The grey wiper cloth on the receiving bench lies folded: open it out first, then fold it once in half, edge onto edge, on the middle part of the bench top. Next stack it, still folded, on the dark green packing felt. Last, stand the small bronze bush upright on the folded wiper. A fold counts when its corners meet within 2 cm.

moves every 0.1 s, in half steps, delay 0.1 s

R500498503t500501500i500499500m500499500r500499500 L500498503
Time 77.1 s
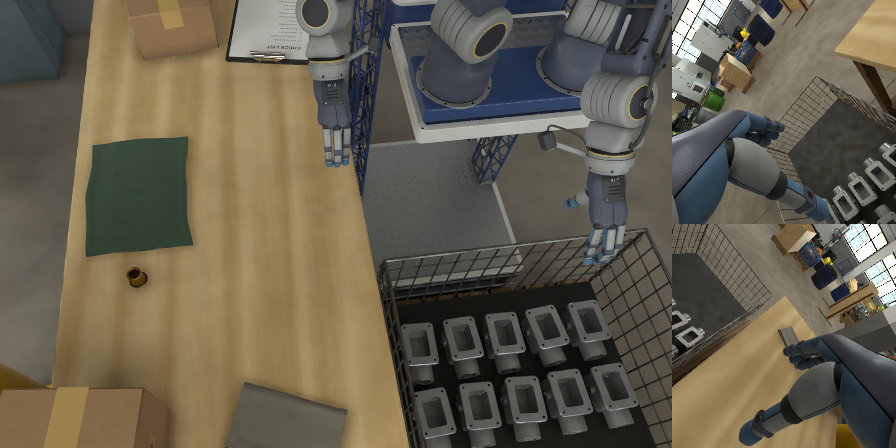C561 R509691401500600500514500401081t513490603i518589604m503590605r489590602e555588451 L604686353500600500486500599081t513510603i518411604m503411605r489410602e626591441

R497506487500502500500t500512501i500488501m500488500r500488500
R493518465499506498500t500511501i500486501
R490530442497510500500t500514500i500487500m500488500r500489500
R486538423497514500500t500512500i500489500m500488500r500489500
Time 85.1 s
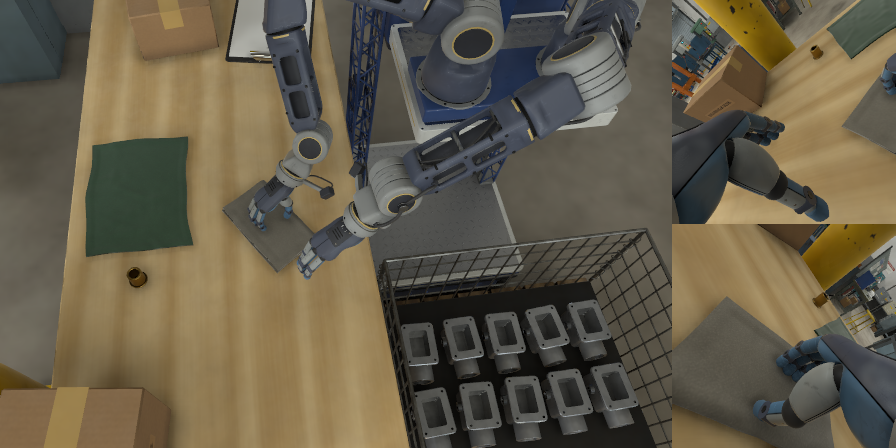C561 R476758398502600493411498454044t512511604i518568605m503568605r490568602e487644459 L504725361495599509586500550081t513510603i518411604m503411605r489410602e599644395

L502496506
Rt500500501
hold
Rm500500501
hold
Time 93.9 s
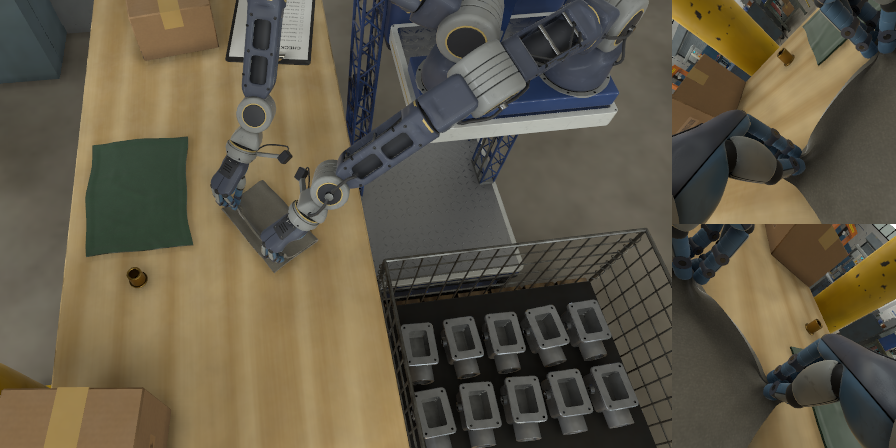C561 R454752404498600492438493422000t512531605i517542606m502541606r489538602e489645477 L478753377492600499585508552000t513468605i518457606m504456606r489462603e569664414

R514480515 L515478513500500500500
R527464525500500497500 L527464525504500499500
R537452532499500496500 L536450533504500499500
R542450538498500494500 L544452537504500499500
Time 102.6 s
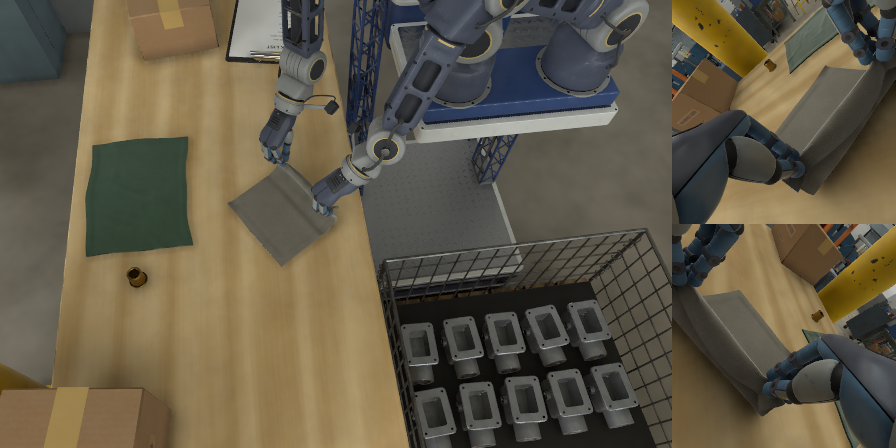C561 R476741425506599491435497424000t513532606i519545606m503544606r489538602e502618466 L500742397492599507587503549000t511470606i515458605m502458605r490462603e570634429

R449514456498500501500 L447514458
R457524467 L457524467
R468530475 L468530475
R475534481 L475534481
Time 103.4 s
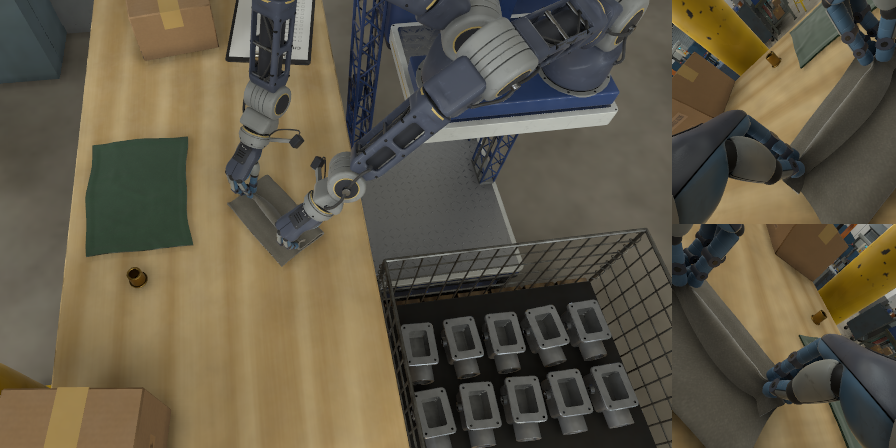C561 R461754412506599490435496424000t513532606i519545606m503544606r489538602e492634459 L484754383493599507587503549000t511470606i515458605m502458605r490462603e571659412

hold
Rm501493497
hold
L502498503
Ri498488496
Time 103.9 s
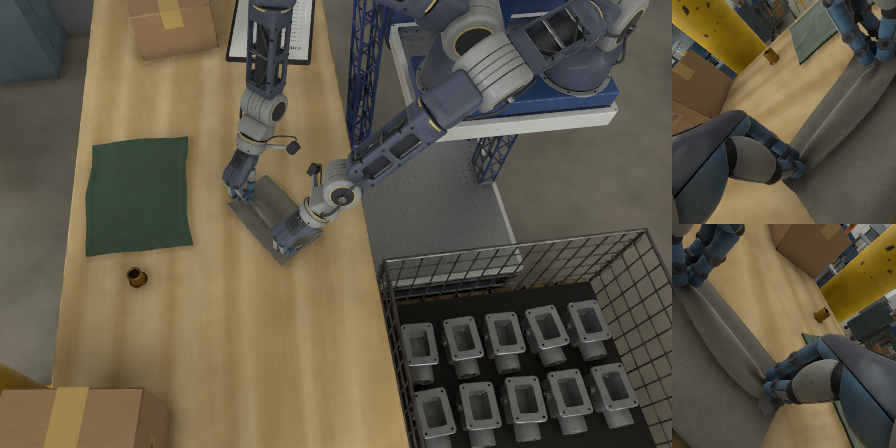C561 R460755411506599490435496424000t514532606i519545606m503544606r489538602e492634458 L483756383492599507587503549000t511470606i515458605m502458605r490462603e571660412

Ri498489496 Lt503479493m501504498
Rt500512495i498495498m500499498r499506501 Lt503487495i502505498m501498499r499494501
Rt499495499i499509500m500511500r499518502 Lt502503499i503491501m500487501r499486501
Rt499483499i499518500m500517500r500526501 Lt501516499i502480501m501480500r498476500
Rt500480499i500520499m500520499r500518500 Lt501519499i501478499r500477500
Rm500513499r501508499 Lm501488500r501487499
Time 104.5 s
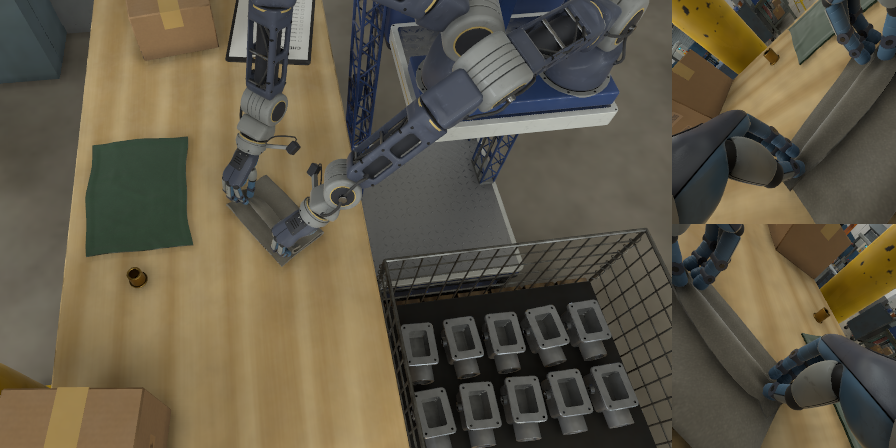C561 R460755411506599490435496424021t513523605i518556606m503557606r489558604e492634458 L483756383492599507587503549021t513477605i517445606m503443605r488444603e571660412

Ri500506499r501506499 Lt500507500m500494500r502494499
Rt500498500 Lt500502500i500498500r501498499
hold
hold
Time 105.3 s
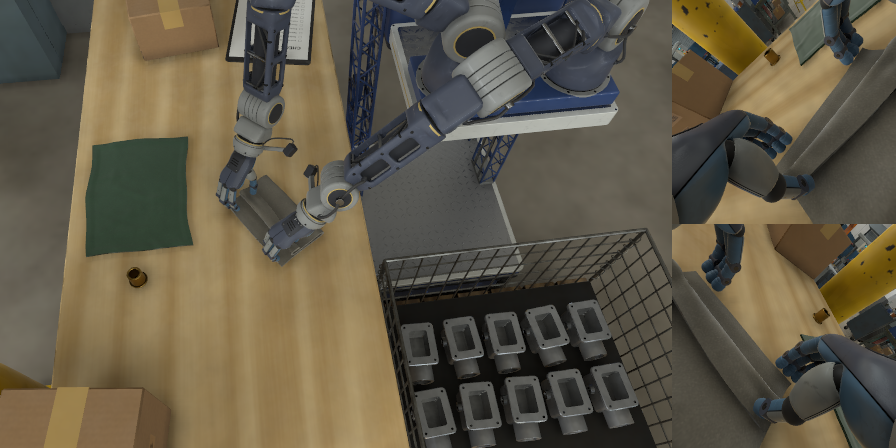C561 R456756408506599490435496424041t513513605i518566605m503566605r490567602e491636458 L479756380492599507587503549041t513488604i517434605m503434605r490434602e572667410

R464482470 L464480467
R483464488 L485464487
R507448509 L509448508
R526450523 L524448522
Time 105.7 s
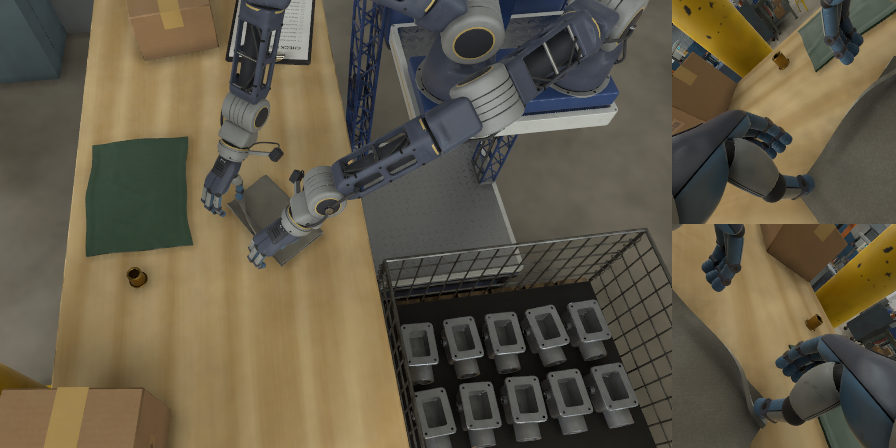C561 R453749405506599490435496424041t513513605i518566605m503566605r490567602e492633460 L476749377492599507587503549041t513488604i517434605m503434605r490434602e573669409

R534464527 L534464527
R523480520 L526482520
hold
R502498503 L502498503
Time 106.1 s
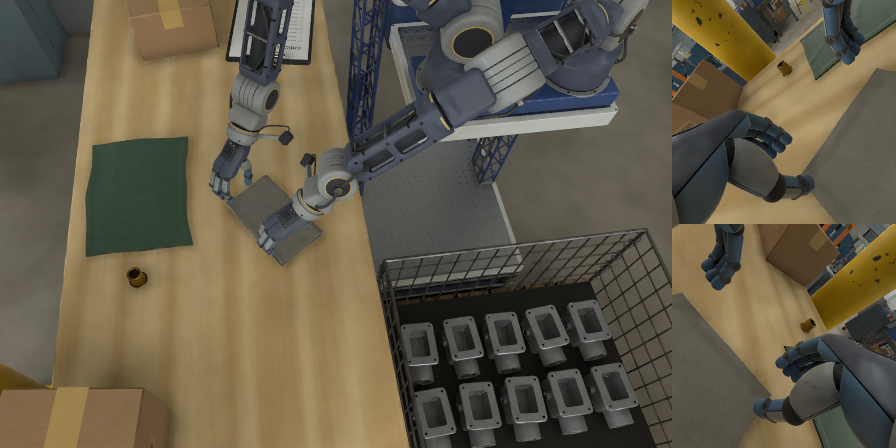C561 R457744409506599490435496424041t513513605i518566605m503566605r490567602e496627462 L480744380492599507587503549041t513488604i517434605m503434605r490434602e574657409

hold
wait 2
R502500503500510500500t500503500i500499500r500496500 L514486499
R502500503500520497500t500508499i500496500m500498500 L529472498
R502500503500526497500t500503500i500499500m500499500 L535464496
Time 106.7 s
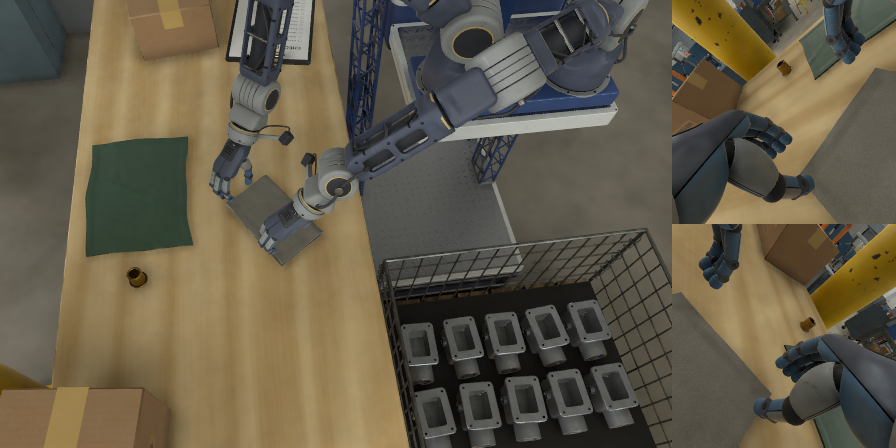C561 R457744409505599490431497428039t513514605i518565605m503566605r490565602e497626458 L482743380492599507587503549041t513488604i517434605m503434605r490434602e576653408

R502502506502532499500t500507499i500496500m500497500 L536464495
R502502506502534499500t500501500i500498500m500499500 L539462495
R505502506502536499500t500506499i500495499m500498500 L544460494
R503502508502536499500t500496500i500501500 L546462494500498500500
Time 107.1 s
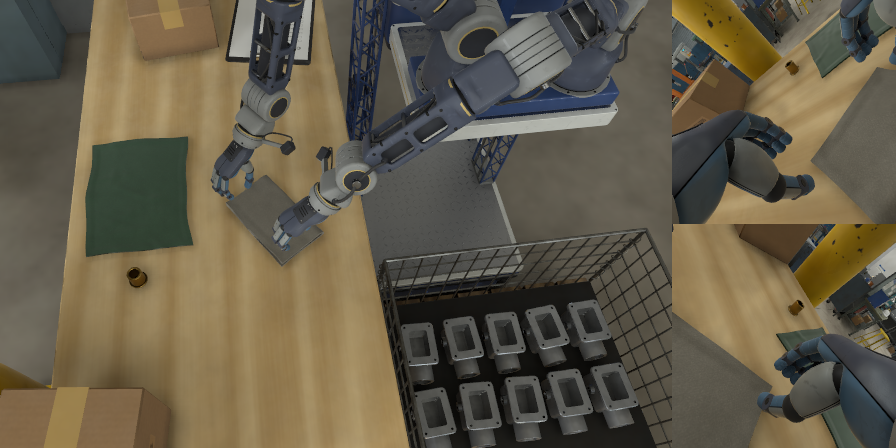C561 R457745409505599489416499446030t513520604i518562605m503564605r490563602e500624445 L490735378492599507587503549041t513488604i517434605m503434605r490434602e583643407

R502500506500536500500 L551466491500494500500
R502500506500536500500t500495501 L554468491499492498500
R502500506502534499500 L558470490499490498500
R505502506502534499500 L561474491497488500500
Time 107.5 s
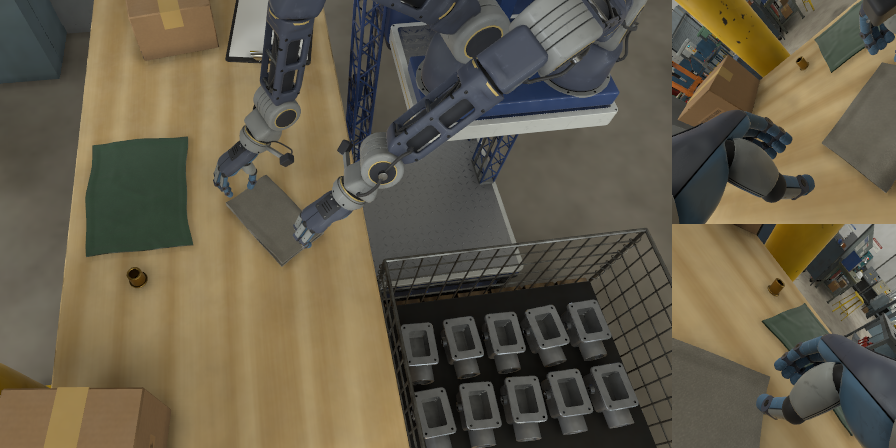C561 R457746410503599489404499472034t513516604i518563605m503563605r490563602e504623434 L501728376492599506585504553041t513488604i517434605m503434605r490434602e588630411

R504502505502536499500 L564476488497486500500
R504502505502536499500 L566476487497486500500
R504502505502536499500 L567478486498484497500
R502504506502536499500 L566478487498484497500
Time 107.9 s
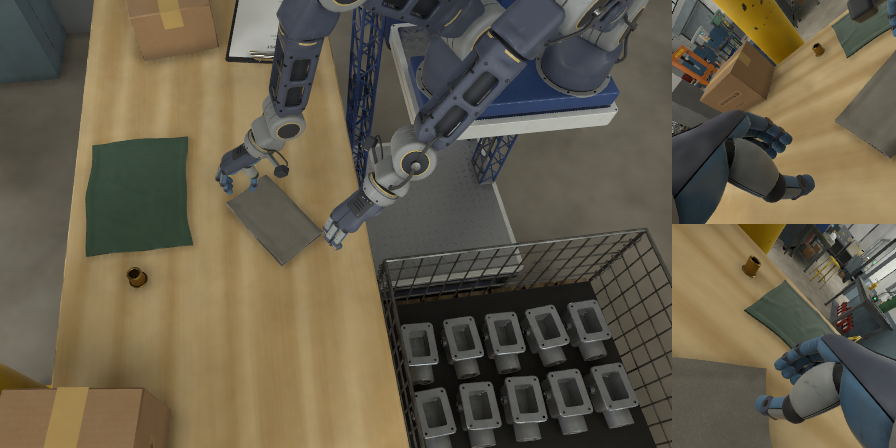C561 R458747411501599489400501498034t513516605i518563605m503563605r490563602e509624422 L516723373492600503579504562041t513488604i517434605m503434605r490434602e589620420

R502504506502534499500 L566478487497486500500
R502502506502534499500 L565476485497486500500
R502502506502536499500 L563476487496486498500
R504502505502536499500 L566478487496484498500e504474532
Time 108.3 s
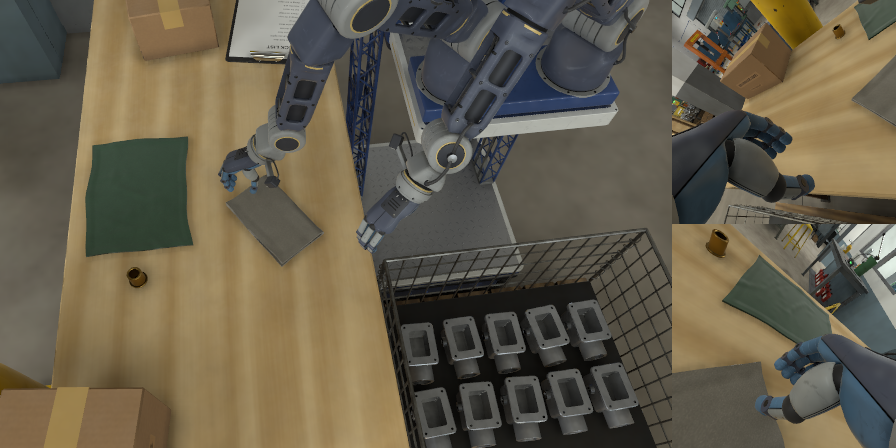C561 R458748412499599490403502525034t513516605i518563605m503563605r490563602e515626410 L530718369492600500571505570041t513488604i517434605m503434605r490434602e591612426

R505504506502536496500 L564478488497484500500e508476529
R503504508502536496500 L566478487499486498500e514478522
R503504508502534499500 L566478487498486497500e516478518
R502504506502534499500 L566476487496486498500
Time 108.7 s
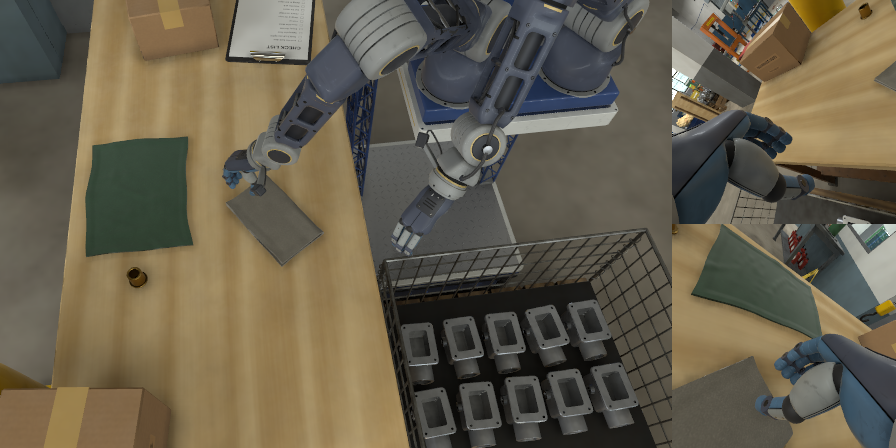C561 R459749413499600491414504551034t513516605i518563605m503563605r490563602e527635394 L544714365493600498563506578041t513488604i517434605m503434605r490434602e594607432

R501508504502534499500e585614401 L566476487497484500500
R500512500501528502500e568610427 L563478487497484500500
R501518502501522502500e539584459 L561480488496486498500
R502526506500516500500 L555480490498488497500
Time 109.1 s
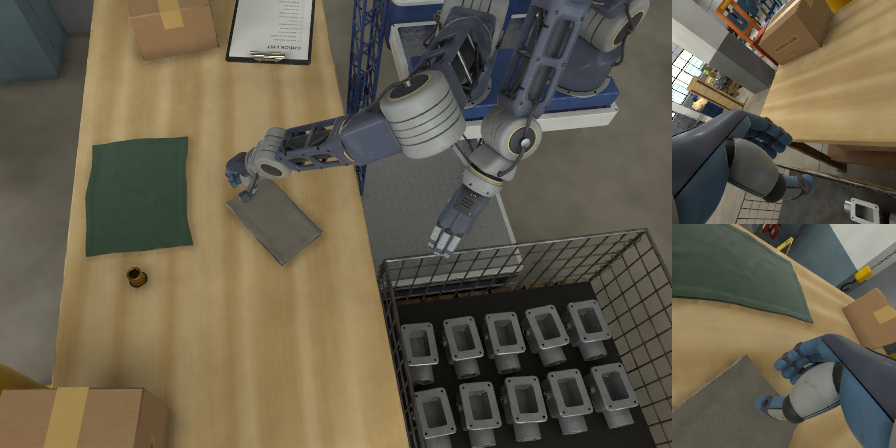C561 R458752413497600492428504569034t513516605i518563605m503563605r490563602e541656378 L558709362494600495553508584041t513488604i517434605m503434605r490434602e598603435

R501528504500508500500 L548482490499490498500
R502528503 L541486491497490500500
R502528503 L532488496497492500500
R501516502 L517492499
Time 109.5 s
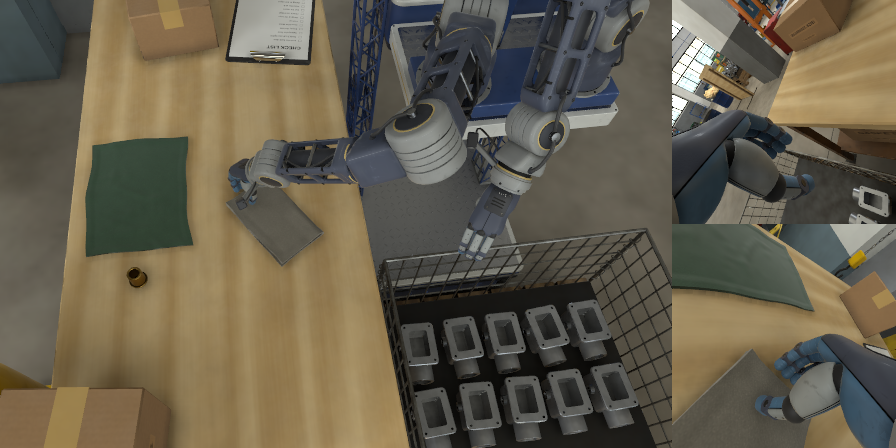C561 R459758414497600492432504573034t513516605i518563605m503563605r490563602e540662377 L568706359496600492546509588041t513488604i517434605m503434605r490434602e601601437

R501504502
Rt500501500
L500498503
hold
hold
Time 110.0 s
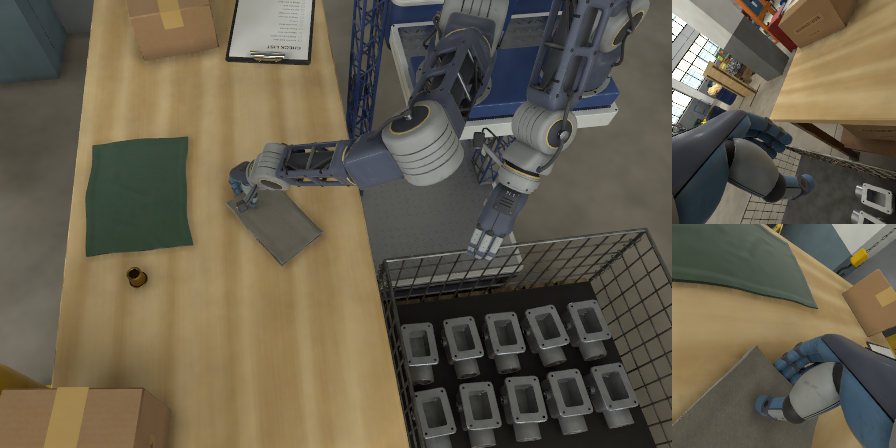C561 R459759413497600492432504573034t512516604i518563605m503563605r490563602e540662377 L570705359496600492546509588041t513488604i517434605m503434605r490434602e601601437

Rt500505500i500495500m500495500r500495500
hold
Ri500495500m500495500r500494500
Rt500505500i500495500m500495500r500494500
Rt500505500i500495500m500495500r500494500
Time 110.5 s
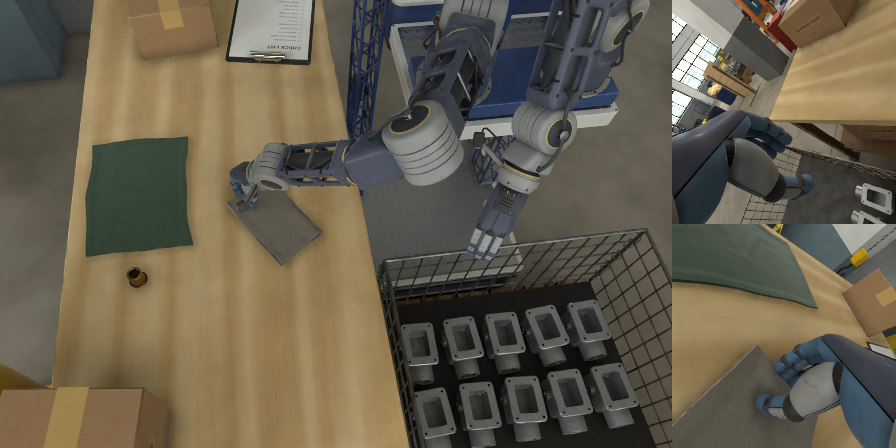C561 R459759413497600492432504573026t512518605i518557605m503557605r490556602e540662377 L570705359496600492546509588041t513488604i517434605m503434605r490434602e601601437

Rt500506500i500495500m500495500r500494500
Rt500506500i500495500m500495500r500494500
Rt500507500i500495500m500495500r500494500
Rt500507500i500494500m500495500r500494500
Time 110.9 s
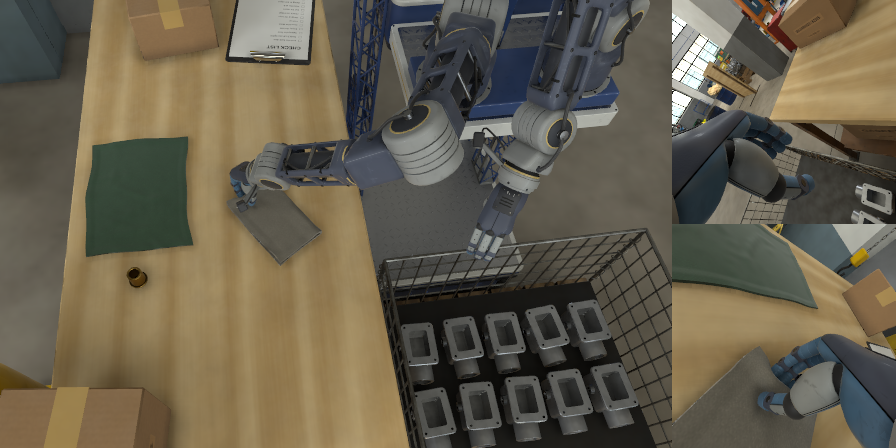C561 R459759413497600492432504573017t512522605i518551606m503550605r490549603e540662377 L570705359496600492546509588041t513488604i517434605m503434605r490434602e601601437

Rt500508499i500494500m500495500r500494499
Rt500502499i500494500m500495500r500494499
Ri500493499m500494500r500494500
Ri500492498m500494499r500495500
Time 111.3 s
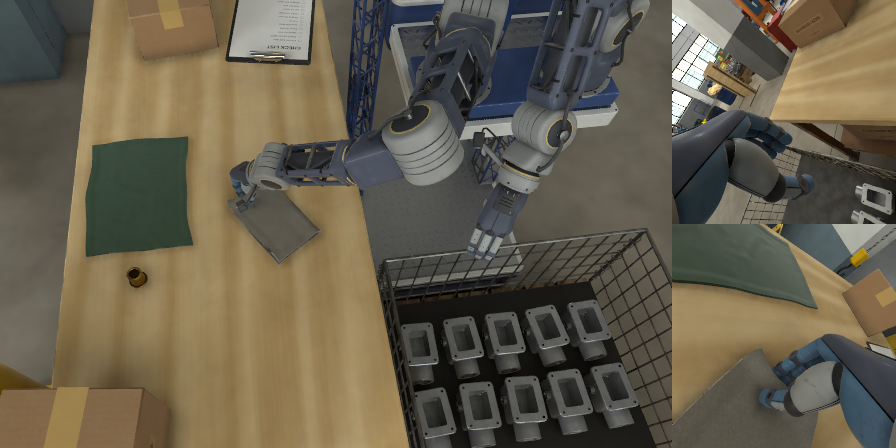C561 R459759413497600492432504573010t513523605i518545606m503545606r490542602e540662377 L570705359496600492546509588041t513488604i517434605m503434605r490434602e601601437

Ri500493498m500493499
R502504503502500499500t500504500i500498500m500498499
Rt501510498i499496498m500497498
Rt501517496i498492497m501495497
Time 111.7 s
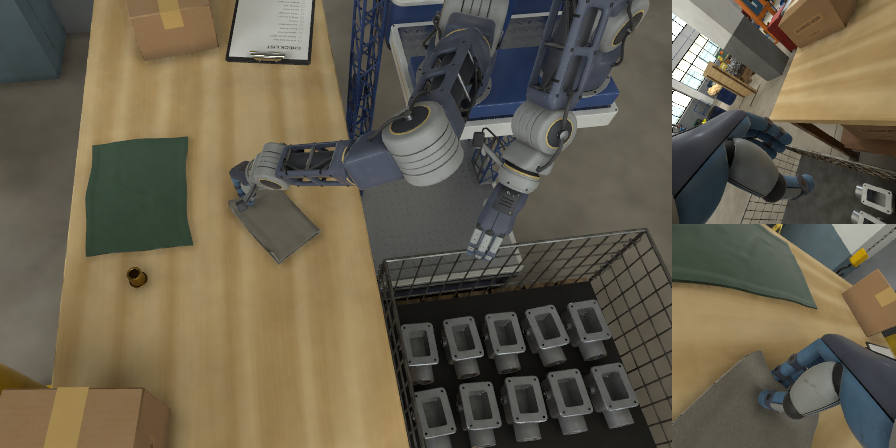C561 R458759414498600492432504573007t513522605i518541605m503543606r490538602e540663377 L570705359496600492546509588041t513488604i517434605m503434605r490434602e601601437

Rt501519494i499491496m501494497
hold
Rm500495498
hold
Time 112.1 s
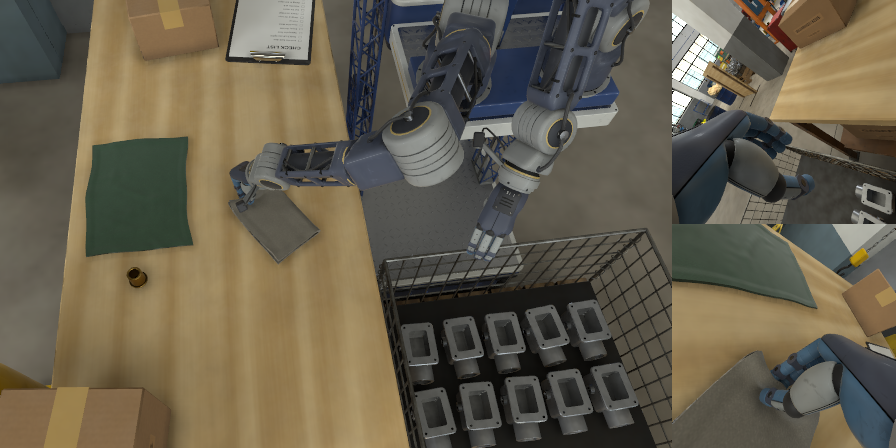C561 R459759414498600492432504573004t513525604i520541605m503541605r490538602e540663377 L570705359496600492546509588041t513488604i517434605m503434605r490434602e601601437

Rt501518495
hold
R504492499
R511468494
R514444489
R515432486m501494497
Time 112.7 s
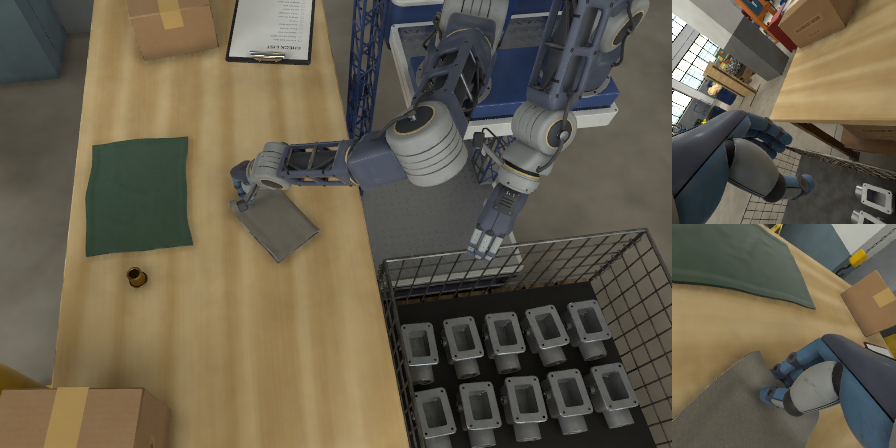C561 R460754412498600493432504573003t514526605i520541605m503541606r490538602e544659376 L570705359496600492546509588041t513488604i517434605m503434605r490434602e601601437

R515428486
R516426485
R516432488
R513444490
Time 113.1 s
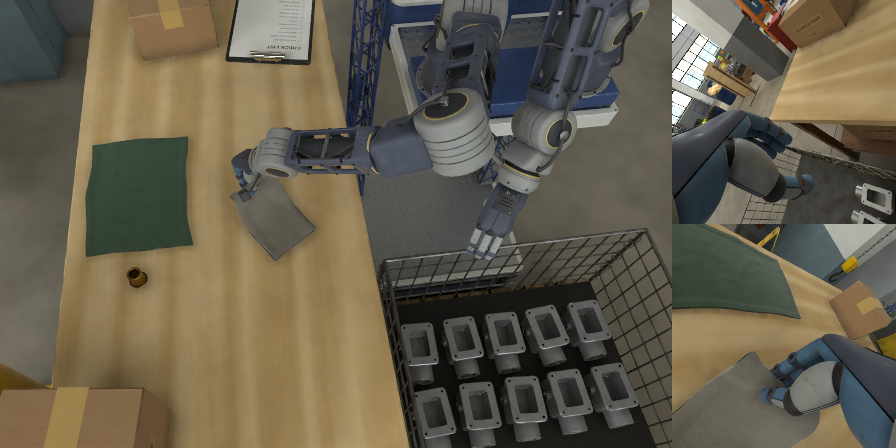C561 R463739409498600493432504573003t514526605i520541605m503541606r490538602e553651376 L570705359496600492546509588041t513488604i517434605m503434605r490434602e601601437

R508462494
R504482499
R501494502
hold
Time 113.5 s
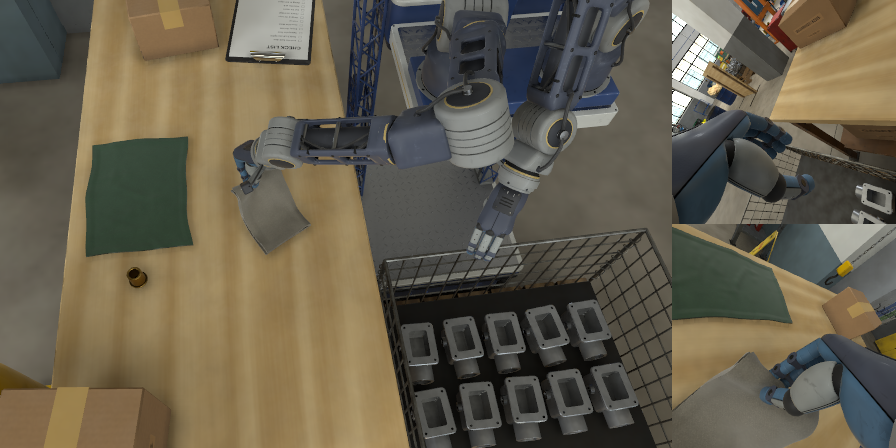C561 R465732407498600493432504573003t514526605i520541605m503541606r490538602e556649376 L570705359496600492546509588041t513488604i517434605m503434605r490434602e601601437

hold
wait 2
R497472492
R491444482e519494498
R488424474
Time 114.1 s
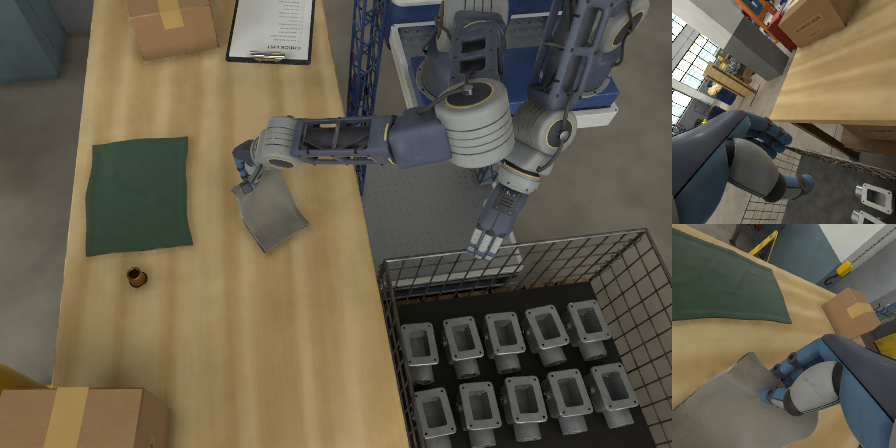C561 R464728406498600493432504573003t514526605i520541605m503541606r490538602e558648376 L570705359496600492546509588041t513488604i517434605m503434605r490434602e601601437

R482418471
R470424468499506506500
R454440467498512514500
R436464469498516520500
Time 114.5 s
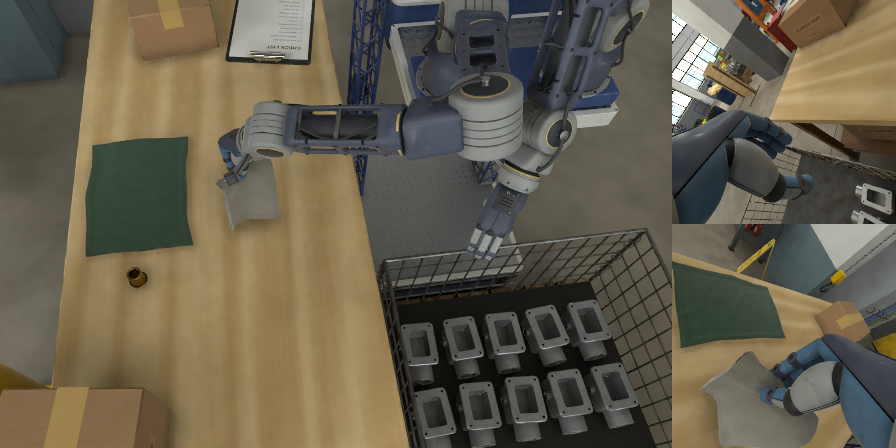C561 R458712399494600493434502575003t514526605i520541605m503541606r490538602e558647376 L570705359496600492546509588041t513488604i517434605m503434605r490434602e601601437

R421484470497520522500
R417494471497524525500
R417496471497524525500
R417496471497524525500
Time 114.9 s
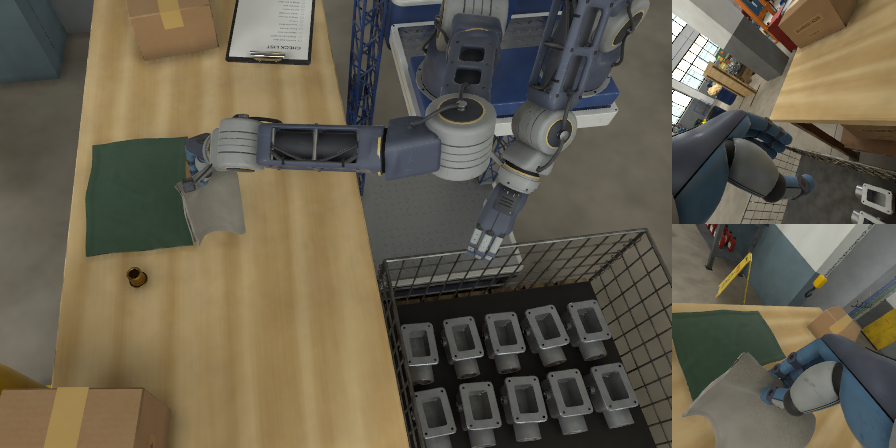C561 R440709391476597493448493585003t513526605i520541605m503542606r490538602e546661375 L570705359496600492546509588041t513488604i517434605m503434605r490434602e601601437

R417494471496524528500e431568515
R417494471496522528500e426566525
R420498471497522525500
R427506481497520522500
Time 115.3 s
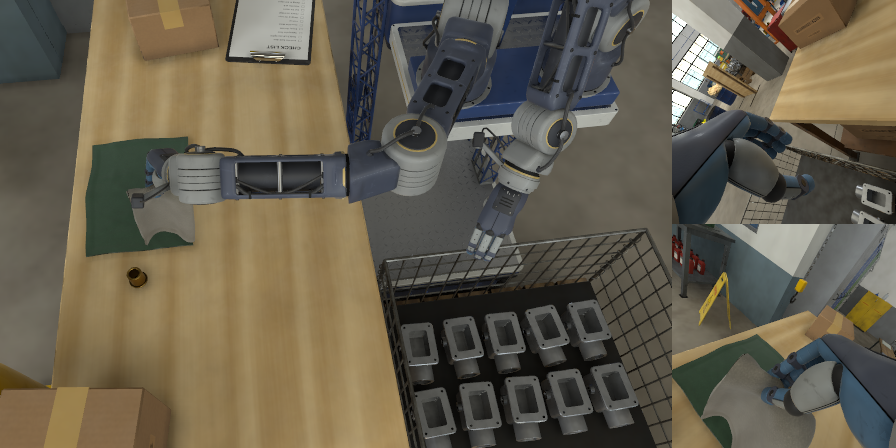C561 R421708384456590498466486593003t512526605i520541605m503542606r490538602e529674381 L570705359496600492546509588041t513488604i517434605m503434605r490434602e601600437

R438518492499516516500
R460530511501508507500
R478542527503502500500
R485544537505500496500
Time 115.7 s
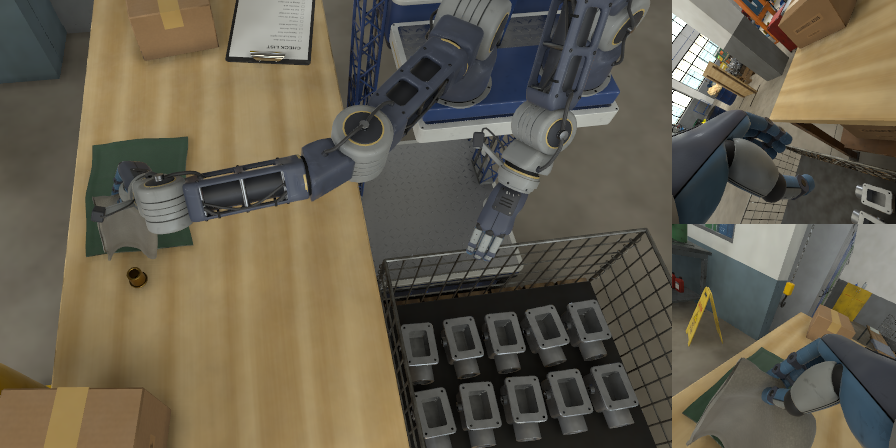C561 R409713384449586503477483596003t512526605i520541605m503542606r490538602e516680390 L570705359496600492546509588041t513488604i517434605m503434605r490434602e601600437

R484544545505500496500
R484542551505500496500
R484542551505500494500
R483540553506500495500
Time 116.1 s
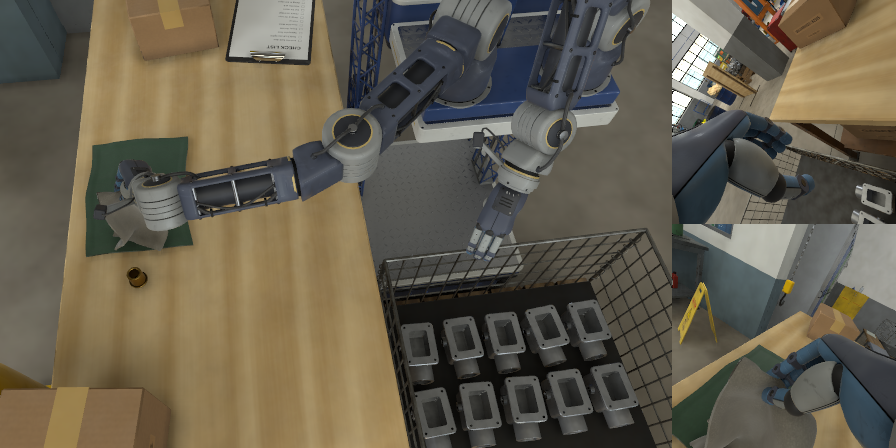C561 R405724394452587507477480595003t512527605i520541605m503542606r490538602e512685393 L570705359496600492546509588041t513488604i517434605m503434605r490434602e601600437

R482542555505500496500
R482544555503502498500
R482544555503502500500
R484542555504500502500e486538518
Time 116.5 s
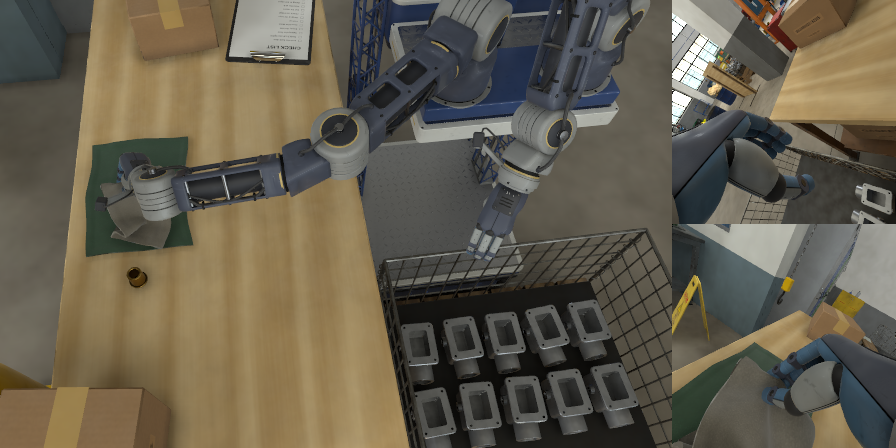C561 R401734406454588510477477595003t512527604i520541605m503542606r490538602e508691398 L570705359496600492546509588041t513488604i517434605m503434605r490434602e601600437

R483540553
R483540553502500503500
R485538552502502506500
R485536552502502506500
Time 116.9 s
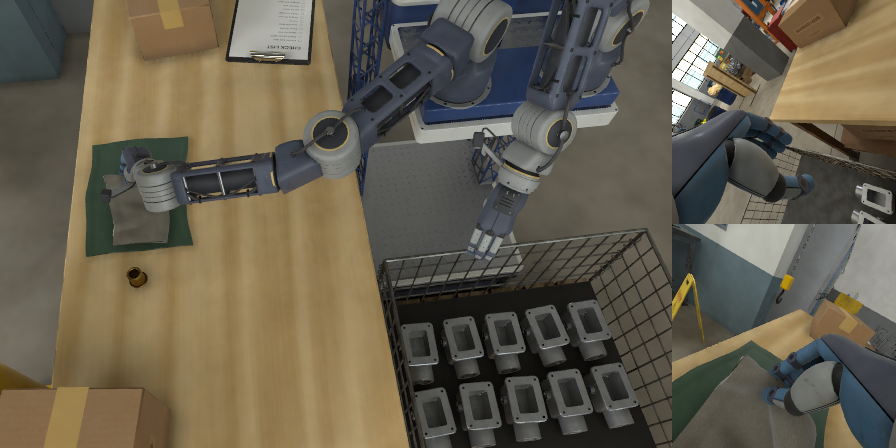C561 R397743418452587513478474594003t512527604i520541605m503542606r490538602e506698403 L570705359496600492546509588041t513488604i517434605m503434605r490434602e601601437

R484532551502500506500
R486524547502500506500
R487518543501500504500
R488512540501500504500
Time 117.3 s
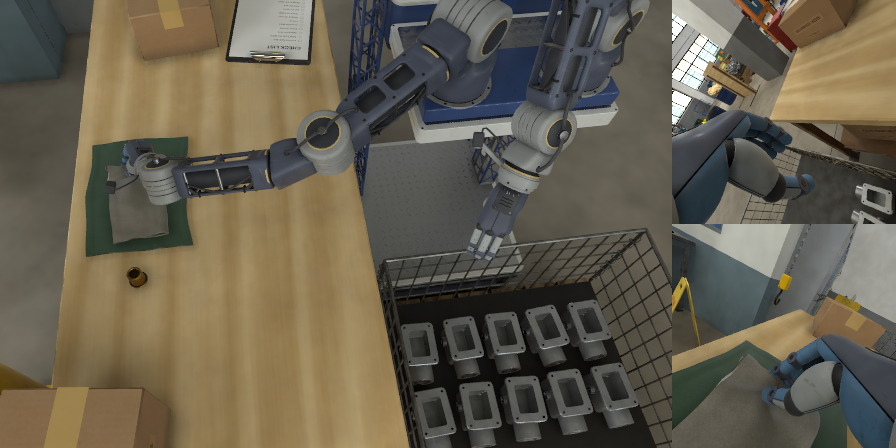C561 R393750428449585514479472594003t512527604i520541605m503542606r490538602e503702408 L570705359496600492546509588041t513488604i517434605m503434605r490434602e601601437

R490508536
R494502522501500502500
hold
hold
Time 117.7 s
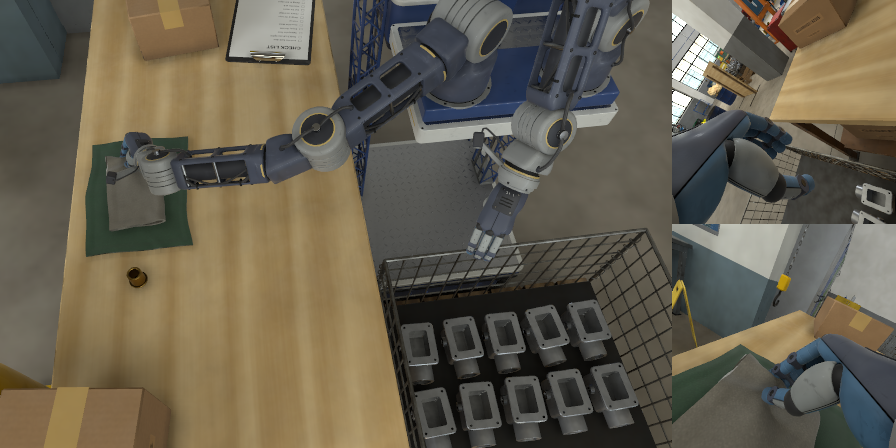C561 R391752434448584515480471593003t512527604i520541605m503542606r490538602e502703410 L570705359496600492546509588041t513488604i517434605m503434605r490434602e601601437

R497504512
R494510522
R498506517
hold
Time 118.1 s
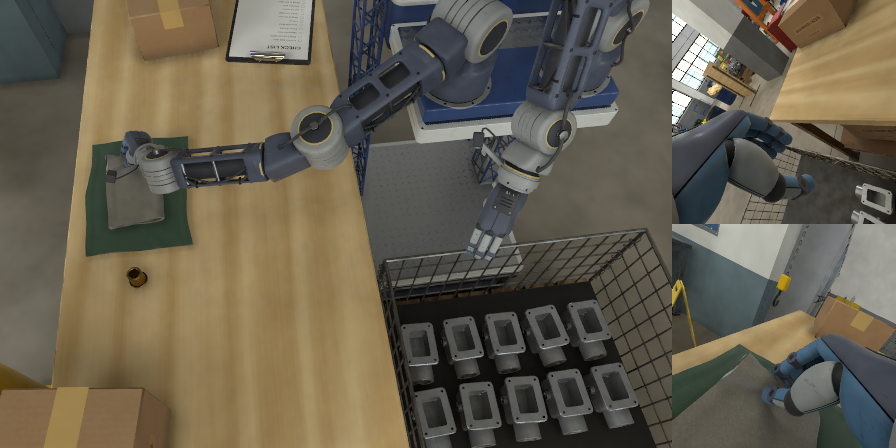C561 R390754436448584515480471593003t512527604i520541605m503542606r490538602e501704412 L570705359496600492546509588041t513488604i517434605m503434605r490434602e601601437

R501498502
hold
Rm501494497
Rt502509497i498497499m501500498r499506501
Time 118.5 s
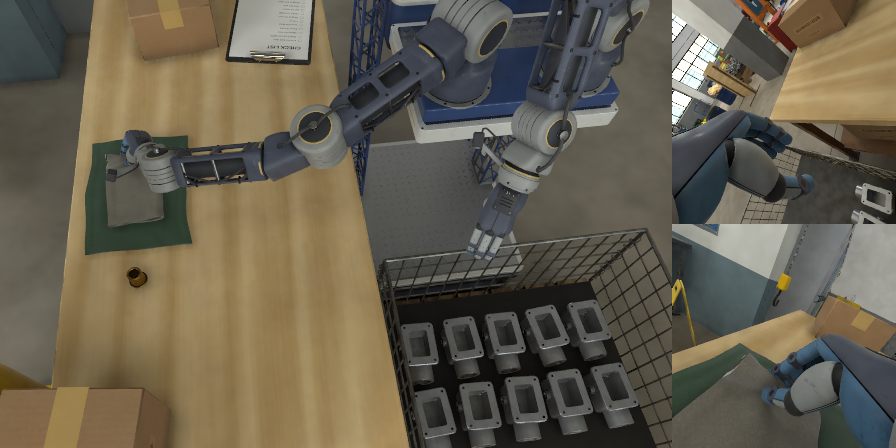C561 R390754437448584515480471593003t512527604i520541605m503542606r490538602e501704412 L570705359496600492546509588041t513488604i517434605m503434605r490434602e601601437

Rt501497499i499510501m500513500r499515501
Rt501489500i498520500m500519499r499523501
Rt501487500i499520500m500516499r500516500
Ri498516498m500511499r501508499
